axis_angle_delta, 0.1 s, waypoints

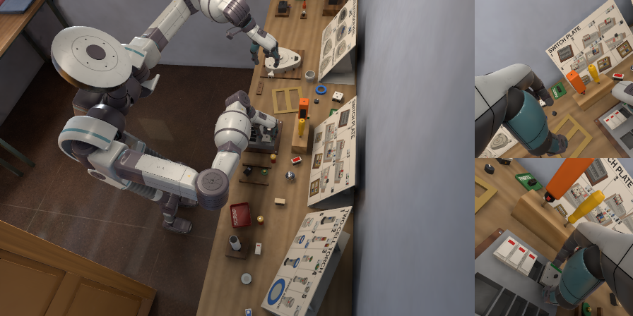R 657 149 71, 1 -15 -99, 100 0 1, 23, tips 22 28 153, 22 88 154, 9 55 79. L 636 349 346, 0 0 -100, -99 14 0, 41, tips 21 -16 153, 21 -100 154, 9 -54 93. Base. Camera 845 -699 1335, -21 48 -85, 97 19 -13

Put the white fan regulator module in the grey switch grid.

right position: 0.0 0.0 0.1; rotation: 0.05 -0.86 0.51 0.1; gripper: 2.5; thumb: 0.0 -0.2 0.0; index: 0.0 0.1 0.0; middle: 0.0 0.0 0.0
left position: 0.0 0.0 0.0; rotation: -0.19 0.73 0.66 0.6; gripper: 4.1; thumb: 0.0 0.0 0.0; index: 0.0 -0.1 0.0; middle: 0.0 0.0 0.0
base: 0.0 0.0 0.0
